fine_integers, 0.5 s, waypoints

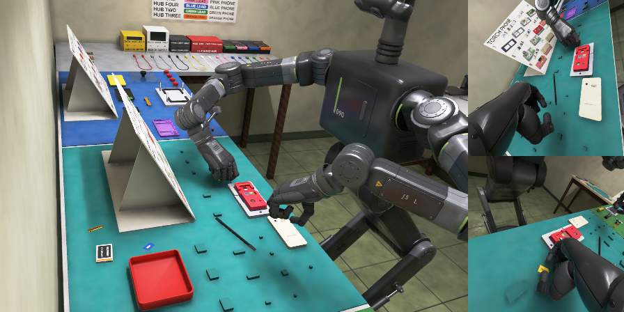R 383 -143 7, -17 -14 -98, -53 85 -2, 11, tips 17 29 106, 18 65 108, 6 44 74, -10 40 66, -21 39 60. L 379 216 108, 0 0 -100, -65 76 0, 4, tips 17 -33 107, 18 -61 108, 6 -43 74, -10 -40 66, -21 -39 59. Base. Camera 815 792 634, -39 -79 -47, -92 38 12
38278,-14281,651,8041,-28196,1249,1080,1732,2866,10595,1760,6525,10766,611,4366,7391,-989,4009,6593,-2139,3901,5992,37946,21616,10826,10795,-29491,73,380,1748,-3326,10662,1794,-6069,10810,625,-4343,7405,-974,-3998,6579,-2147,-3918,5944,0,0,0

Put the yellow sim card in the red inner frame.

38365,-14590,-612,8287,-28092,1316,1112,1737,2805,10616,1759,6512,10755,605,4407,7388,-991,4010,6569,-2037,3900,5955,37924,21617,10839,10797,-29496,72,357,1747,-3301,10649,1733,-6067,10804,623,-4344,7416,-976,-4031,6559,-2139,-3926,5883,-1,4,0
